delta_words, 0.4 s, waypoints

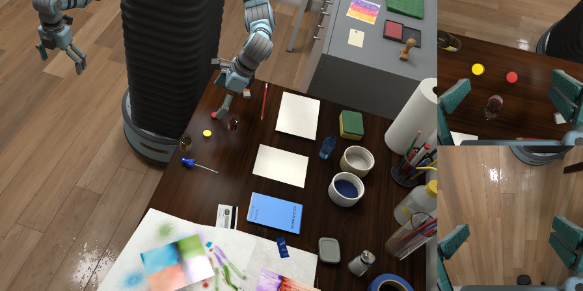R -407 933 1000, 0 100 0, 95 0 -31, 120. L 95 881 839, -34 94 3, 8 0 100, 117. Camera 1712, 8 79 60, 99 -11 0

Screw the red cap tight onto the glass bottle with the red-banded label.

R right 0 open 1 L left 2 down 43 away 5 tipaway 0 close 62
